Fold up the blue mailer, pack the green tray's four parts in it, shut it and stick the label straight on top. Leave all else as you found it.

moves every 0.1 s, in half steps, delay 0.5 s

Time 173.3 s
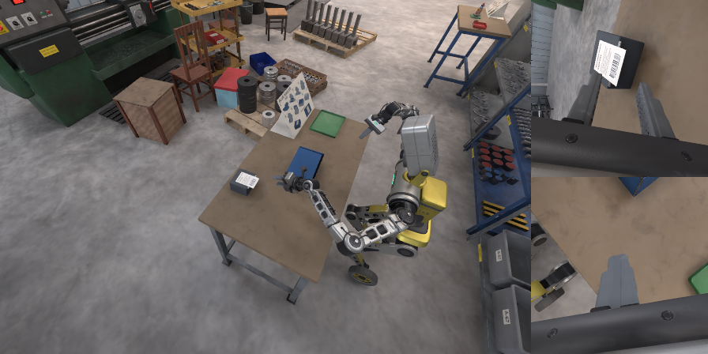C553 R643720490449585490442474577000e724707530 L515733421428550549547586481039e589718332

hold
hold
hold
hold
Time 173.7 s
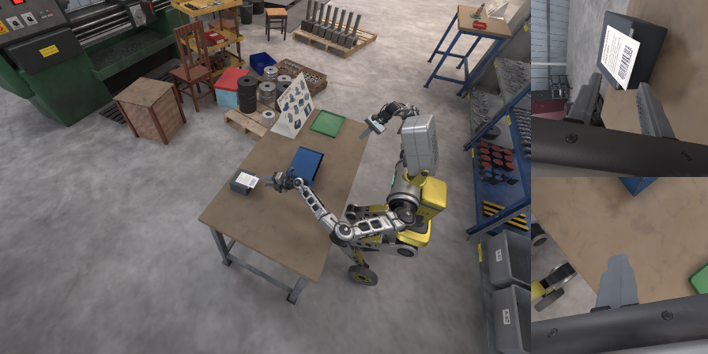C553 R643720490449585490442474577000e724707530 L501743426419544538540590481039e584723344

L498500499
hold
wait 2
L486506507
L472512514499500502500
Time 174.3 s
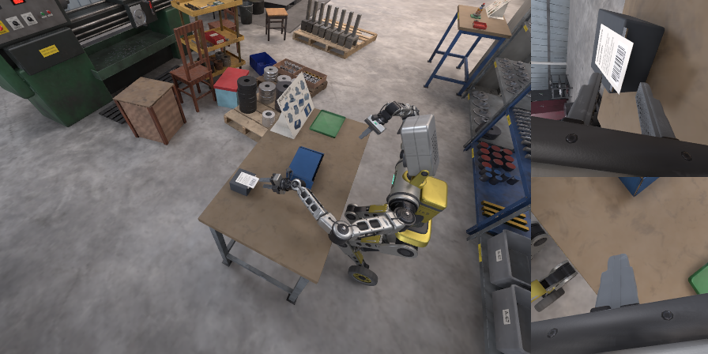C553 R643720490449585490442474577000e724707530 L500745426419544538540590482039e584724345

L466518518
L467518516
L467516516
L470512515500500500460
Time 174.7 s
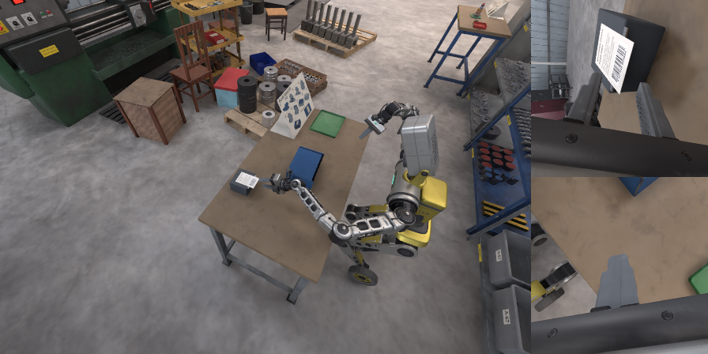C553 R643720490449585490442474577000e724707530 L499746426418544538540590482039e584724345

L483504510
L495496502
L498502499e499490502
L500500500
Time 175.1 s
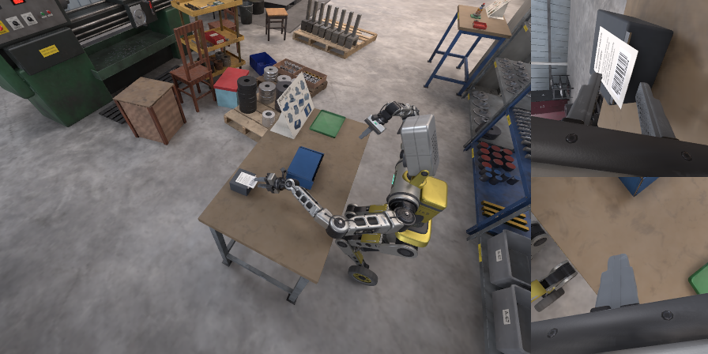C553 R643720490449585490442474577000e724707530 L492749430418544537540590481039e583726352

hold
hold
hold
L503488497
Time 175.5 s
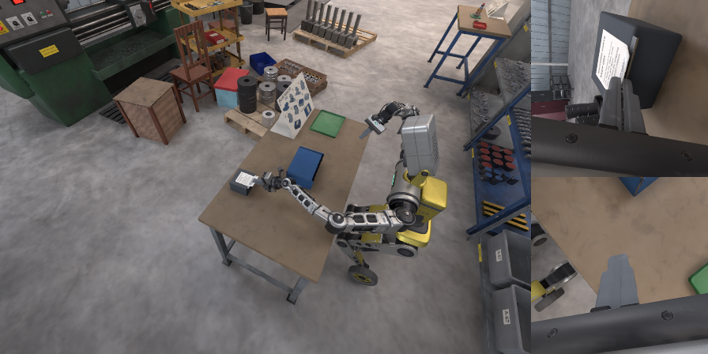C553 R643720490449585490442474577000e724707530 L488749431418543538539590482000e582726358

L507476494500502500500
L508470492
L506470492
L510464496
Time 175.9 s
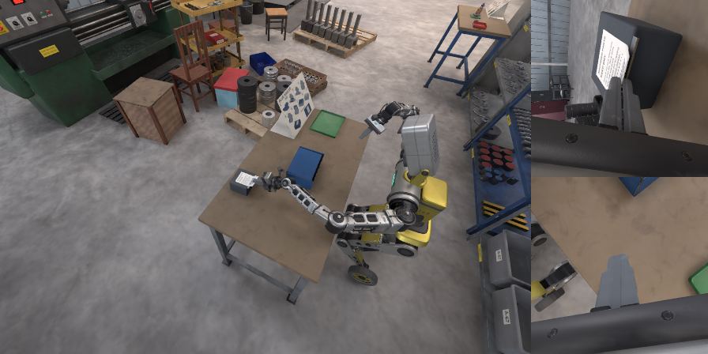C553 R643720490449585490442474577000e725706530 L488749431418544538540590482000e582725358

L514456493
L518450493
L525448498
L544454510
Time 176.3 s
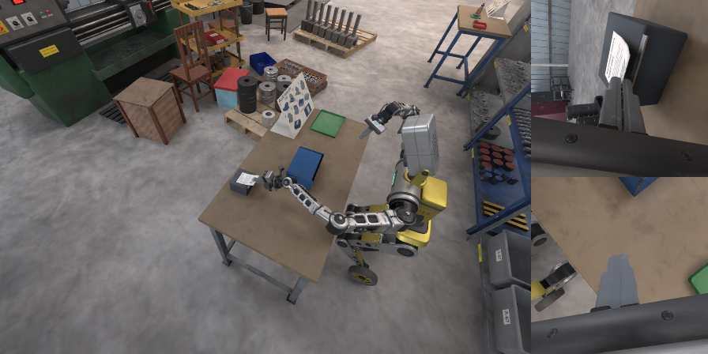C553 R643720490449585490442474577000e725706530 L489744430419544538539590481000e583723356

L564466523
L578482536
L585494545e501486503
L588500548
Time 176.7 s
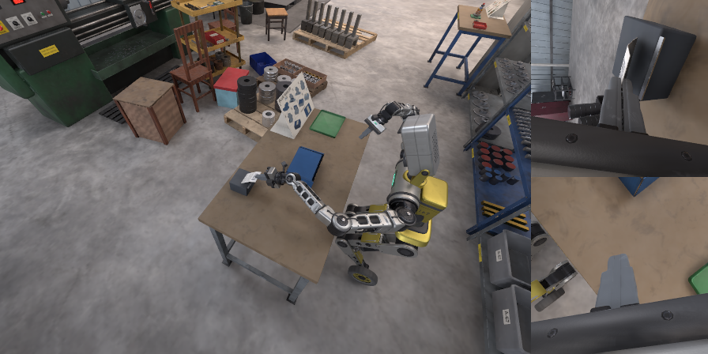C553 R643720490449585490442474577000e725706530 L493734429419544538539590481000e583719353

L591500547
L591502547
L590502549
L588502548
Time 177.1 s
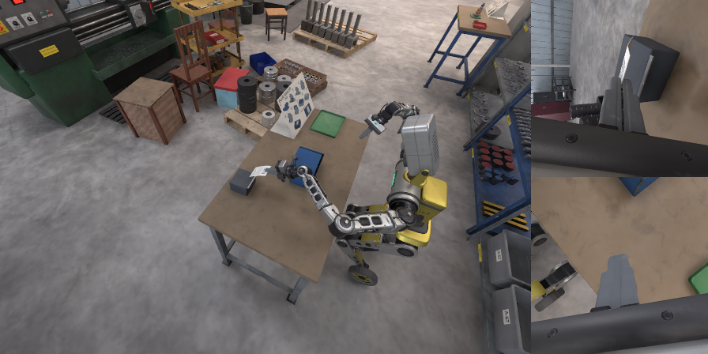C553 R643720490449585490442474577000e725706530 L508728435419544538539590481000e584716350

L588502548
L588502548e501484553
L590500549501498498500
L590500549
